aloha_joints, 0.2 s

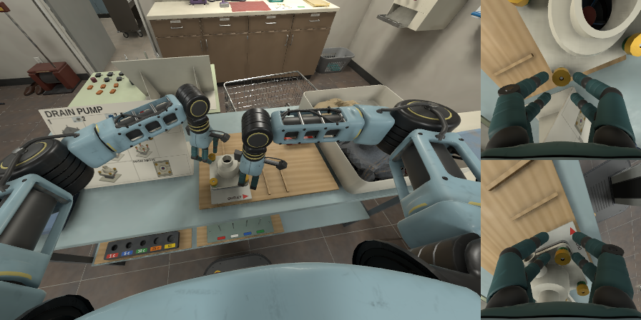R joints 85 38 -93 120 83 -87 -72, 377 -84 117, 1 0 -100, -90 43 0, 33, tips 19 -25 131, 19 24 131, -19 25 131, -19 -25 131. L joints 78 22 -82 86 78 -93 38, 495 54 119, 1 0 -100, -90 43 0, 34, tips 19 25 131, 19 -25 131, -19 -24 131, -19 24 131. Torso joints 714. Base. Head -9 54. Camera 126 -11 583, 57 -9 -82, -15 -99 0
[1.359, 0.384, -1.426, 1.509, 1.362, -1.620, 0.656, 0.30, 0.019, 0.025, 0.131, 0.019, -0.025, 0.131, -0.019, -0.024, 0.131, -0.019, 0.024, 0.131, 1.480, 0.660, -1.622, 2.090, 1.446, -1.510, -1.259, 0.30, 0.019, -0.025, 0.131, 0.019, 0.024, 0.131, -0.019, 0.025, 0.131, -0.019, -0.025, 0.131, 0.714, 0.000, 0.000, 0.000, -0.152, 0.951]

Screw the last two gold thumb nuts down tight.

[1.331, 0.404, -1.395, 1.558, 1.343, -1.644, 1.205, 0.30, 0.019, 0.025, 0.131, 0.019, -0.025, 0.131, -0.019, -0.025, 0.131, -0.019, 0.024, 0.131, 1.499, 0.655, -1.635, 2.054, 1.463, -1.499, -1.817, 0.30, 0.019, -0.025, 0.131, 0.019, 0.025, 0.131, -0.019, 0.025, 0.131, -0.019, -0.026, 0.131, 0.713, 0.000, 0.000, 0.000, -0.152, 0.950]
